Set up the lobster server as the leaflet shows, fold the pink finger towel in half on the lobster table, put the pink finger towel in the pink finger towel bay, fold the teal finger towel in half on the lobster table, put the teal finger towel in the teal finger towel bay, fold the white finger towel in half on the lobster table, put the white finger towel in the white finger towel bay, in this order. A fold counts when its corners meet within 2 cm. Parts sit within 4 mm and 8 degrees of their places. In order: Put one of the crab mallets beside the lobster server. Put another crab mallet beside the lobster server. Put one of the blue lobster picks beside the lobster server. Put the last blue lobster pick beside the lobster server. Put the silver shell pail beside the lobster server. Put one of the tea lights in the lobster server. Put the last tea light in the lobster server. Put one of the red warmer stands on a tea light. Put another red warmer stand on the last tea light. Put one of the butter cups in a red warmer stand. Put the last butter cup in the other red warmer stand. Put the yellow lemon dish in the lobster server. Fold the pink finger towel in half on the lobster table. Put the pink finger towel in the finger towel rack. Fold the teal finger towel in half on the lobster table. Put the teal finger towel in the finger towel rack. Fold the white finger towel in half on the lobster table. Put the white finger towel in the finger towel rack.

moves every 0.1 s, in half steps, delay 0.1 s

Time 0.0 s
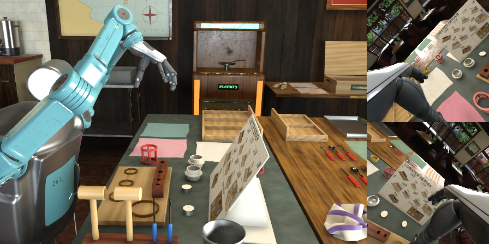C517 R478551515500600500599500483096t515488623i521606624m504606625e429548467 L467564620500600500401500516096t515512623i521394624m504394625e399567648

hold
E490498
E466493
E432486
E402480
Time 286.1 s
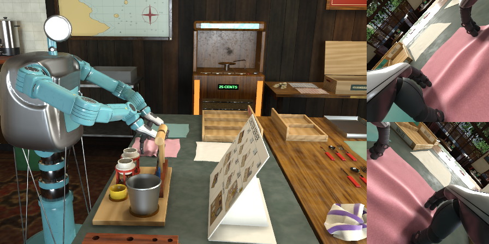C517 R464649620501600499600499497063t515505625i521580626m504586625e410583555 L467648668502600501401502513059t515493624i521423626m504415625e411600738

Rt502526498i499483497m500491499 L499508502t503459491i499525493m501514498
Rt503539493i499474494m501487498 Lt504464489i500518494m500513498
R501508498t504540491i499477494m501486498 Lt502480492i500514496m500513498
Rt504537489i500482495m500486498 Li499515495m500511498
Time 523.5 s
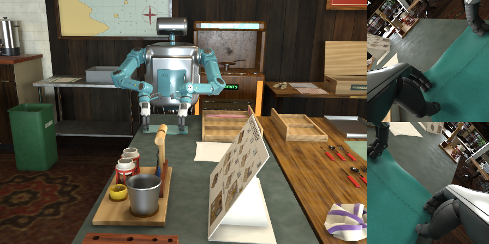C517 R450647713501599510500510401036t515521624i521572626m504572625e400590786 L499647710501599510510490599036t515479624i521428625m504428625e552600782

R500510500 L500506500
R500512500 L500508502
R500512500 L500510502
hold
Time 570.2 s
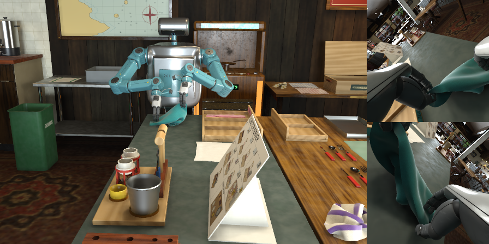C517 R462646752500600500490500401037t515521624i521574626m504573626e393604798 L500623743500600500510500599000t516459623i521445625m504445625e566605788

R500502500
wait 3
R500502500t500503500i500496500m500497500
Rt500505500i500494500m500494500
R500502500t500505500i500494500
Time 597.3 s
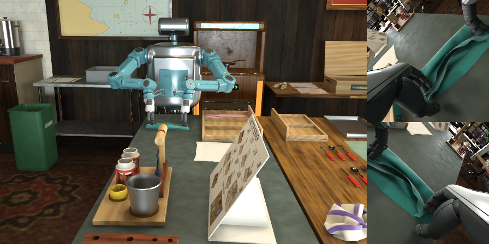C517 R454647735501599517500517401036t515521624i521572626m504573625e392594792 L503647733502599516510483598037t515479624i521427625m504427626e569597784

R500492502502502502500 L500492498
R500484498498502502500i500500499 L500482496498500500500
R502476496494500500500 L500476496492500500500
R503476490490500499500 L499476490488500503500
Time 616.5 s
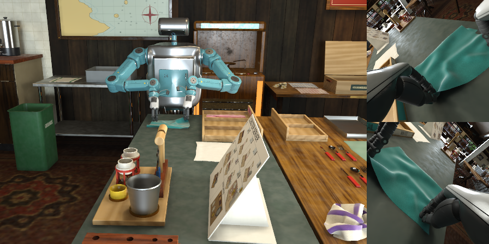C517 R458649756501600502498502400000t512546623i522548625m504555624e387601799 L505645751496599515510486598000t516460625i522448626m505451626e579600791

L500512504502500500500
R492506498502498500500 L500510502
hold
hold
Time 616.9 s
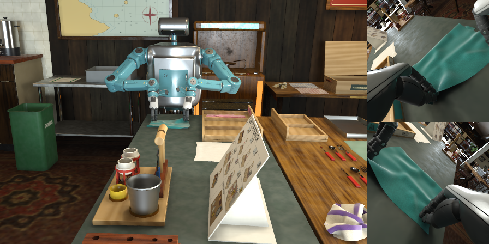C517 R458649756501600503500503400000t512546623i522548625m504555624e386601800 L505647751496599516510485598000t516460625i522448626m505451626e579601791

hold
L500500500
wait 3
R494502500 L500498502t501481493i498512495
R494496500 L500496504t500491497i499504498m500499499
R496490498502500502500 L500492506t500508499i500489500m499485500
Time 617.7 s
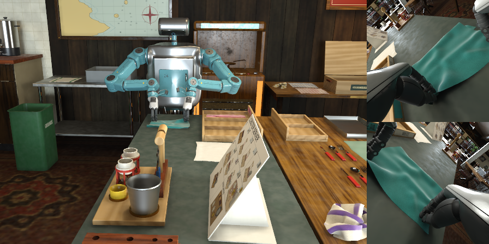C517 R457649756501600503500503400000t512546623i522548625m504555624e385600800 L505646752496599516510485598000t516460625i521447626m505451626e580601791

R500480496 L500488506t500518499i500482500m500480500
R502476494504500500500 L500484502t500521499i500480499m500483499
R502474492508500500500 L498482498t499514500i500489499m500489499
R499476486508500500500 L497480488
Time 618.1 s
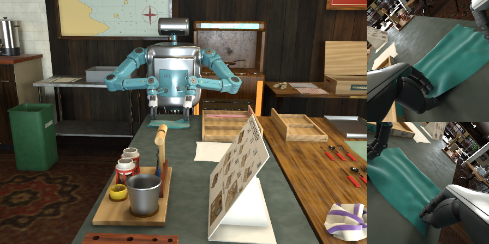C517 R457645755501600506500506400000t512546623i522548625m504555624e386598798 L505644753496599516510485598031t515476624i521429626m504432625e580600791

R499478482506500500500i498493497e505478484 L499480482t500501500m500497500
R499488486 L499488486
R500494494502500500500i498492496
hold
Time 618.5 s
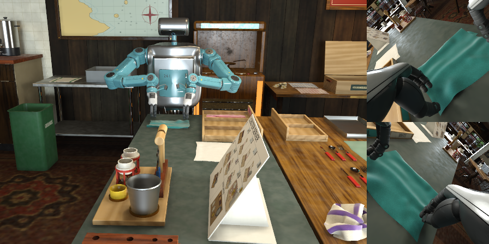C517 R457641752501600510500510400000t512546623i521549625m504555624e386595796 L505641750496599516510485598037t515479624i521428625m504428625e579598789

hold
Rt505511496
R498500492t505508497i500494497m500499500 L498500492500500498500
R493500476502500502500t504495500i501505500m500506501 L493500476498500496500
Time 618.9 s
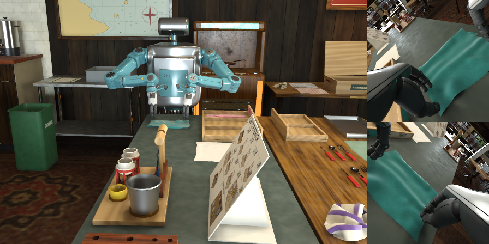C517 R457641752501599510500510400000t511546623i520550625m504555624e386595796 L505640750496599516510485598036t515479624i521428625m504428625e578598789

R490500464t504480502i500518501m500511501 L490500464496500496500
R490502460502500500500t503477502i501521501m500515501 L490502460496502496500e479490483
R490506464t501481501i500516500m500512500 L490506462496502496500e479490483
R490514466t500490500m500507500 L492514464498500496500
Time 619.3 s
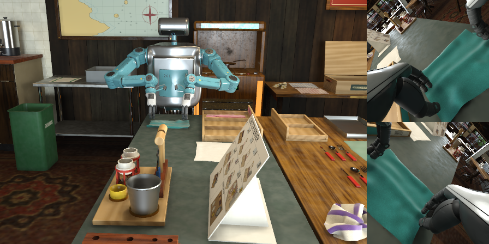C517 R455641745500599512500512401025t515528625i522568626m504568625e387594795 L503641742499599513510487599036t515479624i521428625m504428625e574597786

R492520470 L492520470498500496500
R495522480500500502500 L497522480
R497522488 L497520488
R500518492500500500500 L500516492
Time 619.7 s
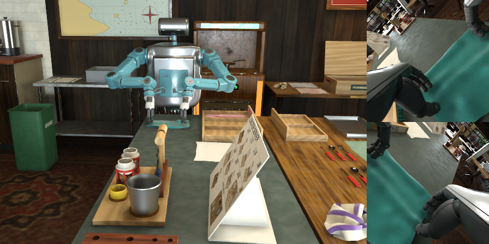C517 R453645740500599512500512401035t515521624i521572625m504572625e389595794 L502645737502599512510487599037t515479624i521428625m504428625e571598785

R500510496 L500510496
R500504498 L500506498
L500502500
hold
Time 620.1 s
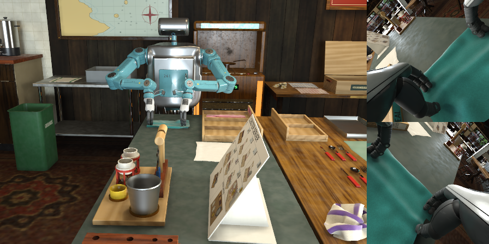C517 R453647739500599512500512401035t515521624i521572625m504572625e389596794 L502647736502599512510488599037t515479624i521428625m504428625e571598785

hold
R502500502 L502500500
R506500502 L504502500
R508502502500500498500 L504504500
R508506500 L504508500
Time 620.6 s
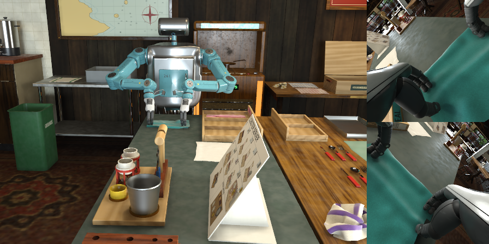C517 R454647739500599512500512401035t515521624i521572625m504572625e390596794 L502647736502599512510488599037t515479624i521428625m504428625e571598785

R506508500 L504510500
R504510502i500501500 L502510500
R502510502502500500500 L502510500500500500500
L502510502
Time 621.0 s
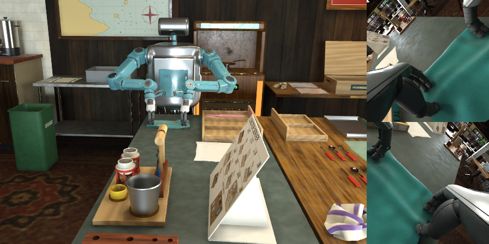C517 R455648739501599511499511401035t515521624i521571625m504572625e390596794 L502648736501599511510489599036t515479624i521429625m504428625e571599786

R502508500i500502501m501501501 L502510500i499499501m500499501
R502508496 L502508496
R502508492i500503501 L502508492i499498501
R501506486 L503508486
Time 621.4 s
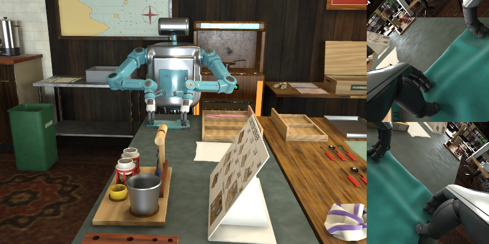C517 R455648739501599512499512401034t515521624i521569625m504571625e391596794 L502648735501599511510489599035t515479624i521430625m504429625e571599786

R499506480i501506501m500503501 L503508480i500496501m499497501
R499508476 L501506476i500494501
R499508476i501507501m500504501 L501508474m499496502
R497508474 L499508474i500493501
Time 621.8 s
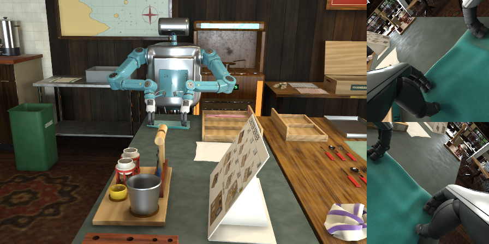C517 R455648735501599512500512401033t515521625i521569625m504570625e393596793 L502648732501599511510489599034t515479624i521431625m504430625e569598785

R497508472i500508501 L499508474i501492501m500495502
R497508474m500504502 L501508474i501492501
R497508476i500508501m499505502 L501508474i501492501m501494502
R497508476 L501508474m501494502
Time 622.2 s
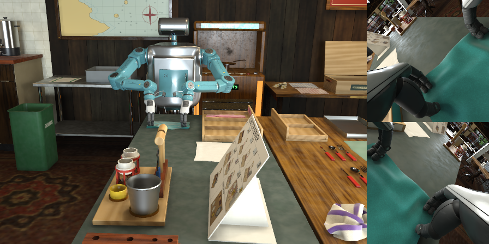C517 R455648730501599512500512401034t515521625i521571625m505571625e395595791 L502648727501599511510489599035t515479624i521429625m504430625e567597783

R497510476 L499508478i500493501m500494501
R497508480i501507501 L499510482m500493501
R497508486m500506501 L499508486
R497508490 L501508488
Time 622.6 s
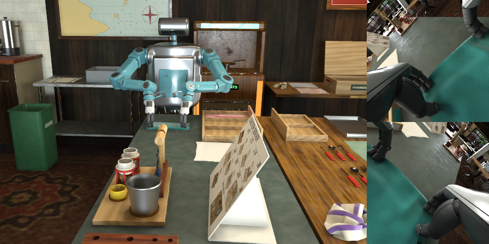C517 R455647726501599512500512401036t515521625i521573625m504572625e396595790 L502648723501599511510489599037t515479624i521427625m504428625e565597782

R498508492
Ri500506501
hold
Li500496500m499497501
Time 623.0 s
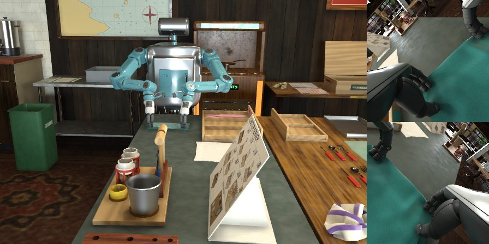C517 R455647726501599512500512401037t515521624i521574626m504573625e397595790 L502648722501599511510489599038t515479624i521426625m504427625e565597782

Ri500504500 Li500497500
hold
R496506496502500502500 L502504496
R496502494i500503501 L502500496504500500500i501498501
R496496500m500503502 L502494498i501499500
R497490510i500501500 L500488506i500501500m500498501
R499490522i500497499 L501486518i500503500
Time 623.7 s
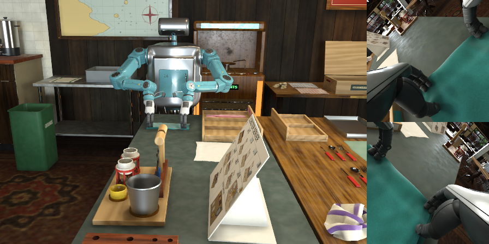C517 R454647726500599512500512401040t515521624i521577626m504575626e396594790 L502647722501599512510488599040t515479624i522424626m504424626e565596782

R502492530i500496499m500499499 L501490526m501502500
R502500534m500497499 L501500528m500503499
R502506532i500498500m500497499 L501506526i500501499
R501512524m500498499 L501510520
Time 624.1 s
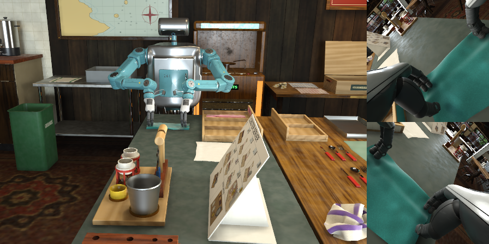C517 R454646732500599512500512401037t515521624i521573625m504574626e393595792 L502645727501599512510488599037t515479624i522427626m504427626e568597783

R501514516 L501514512m500501500
R500512506 L500512506
hold
L500504500
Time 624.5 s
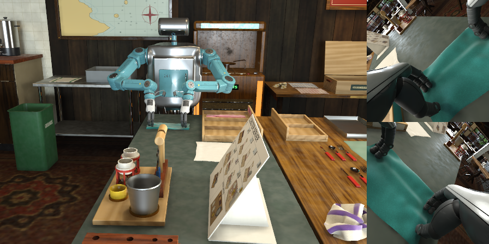C517 R455647735500599512500512401036t515521625i521572625m504572625e392596793 L502647730501599512510488599037t515479624i522427625m504428626e569598784

hold
R500504502502500500500 L500502500
hold
Lm501500500
R500506500 L500504500
hold
R500508502m500500501 L500506500
L500508500
Li499500501m500499500
hold
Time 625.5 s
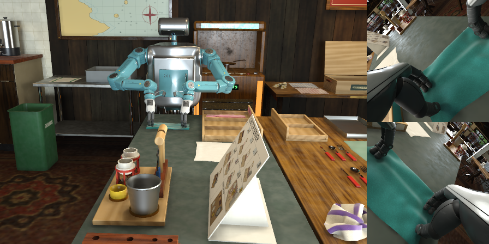C517 R455647735500599512500512401036t515521625i521572625m504572625e392596793 L502648730501599512510488599036t515479624i521428625m505428625e569598784

R500508500 L500506500
R498508496 L500506498502500498500
R498506492 L500506494m499499501
R495506486 L497506490i500498500
R495506480m500503501 L497506486
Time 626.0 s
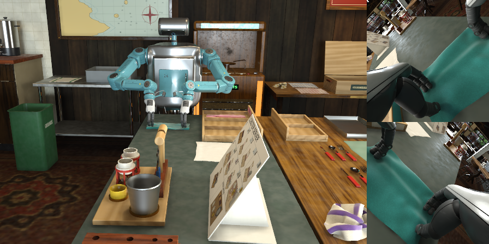C517 R454648734500599512500512401034t515521625i521570625m504570625e393596793 L502648729502599512510488599035t515479624i521430625m504428625e568598784

R495506476i500503501m500504501 L497506482i500495501
R495508476i500504501m500505501 L497506480m500496501
R493508476i500505501 L497506480i501494501
R493508474i500506501m500505501 L497508480i501493501
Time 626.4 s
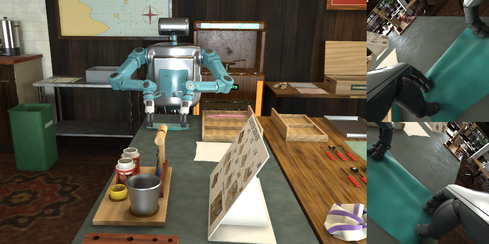C517 R454648730500599512500512401033t515521625i521569625m504570625e395596792 L501648726502599512510488599034t515479624i520431625m504429625e566598783

R493508474i500507501m500505501 L497508480i501493501m500496501
R493508476 L495508480i501493501
R493510476i500508501m500505502 L495508480i500492501m500496502
R493510478 L497508482
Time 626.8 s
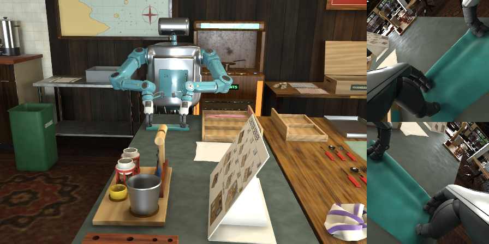C517 R453648725500599512500512401034t515521625i521569625m504572625e396595790 L500648722502599512510488599035t515479624i521430625m504428625e563597782

R493508480i500509501 L499508486i500492501m501496502
R495508484m500506502 L499508488
R497508490i500508501 Li500492501m500495501
R498508494m500505501 L500508494
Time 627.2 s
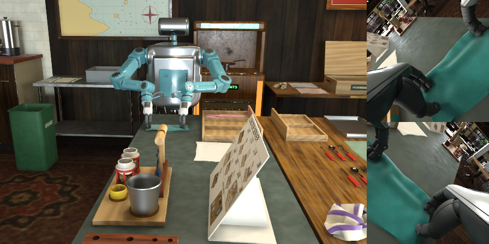C517 R452647722500599512500512401036t515521625i521572625m504572625e397594790 L500648720502599512510488599036t515479624i521428625m505429625e562597781

Rm500505501 Lm500495501
R498510496i501506500
Ri501505500 Li501494500m500496501
hold
hold
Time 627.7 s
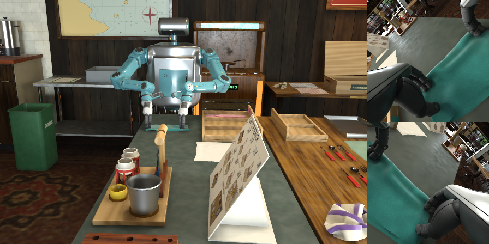C517 R452647722500599512500512401037t515521624i521574625m504573625e397594790 L500648720502599512510488599038t515479624i521426625m505427625e562597781

Ri501504501m499503501 Lm499496501
Ri500503501 Li501496501
Li500497501
R500508500 L504506498
R502508500i501503501 L506506498i500497501m500497501
R504508500 L508506498i500498501
R506506502i501502501m500502501 L508508498
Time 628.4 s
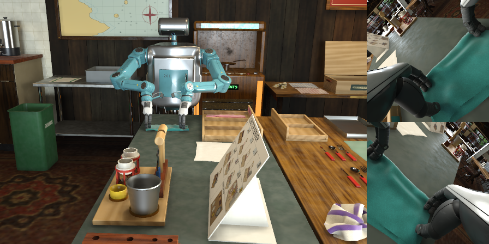C517 R452647722500599512500512401037t515521624i521574626m504574626e398594789 L500647720501599512511488599038t515479624i521426626m504426626e562597781

L508508498i500499500
Rm501501500 Lm500499500
Ri500501500m501500500 L506506500
Li500499500
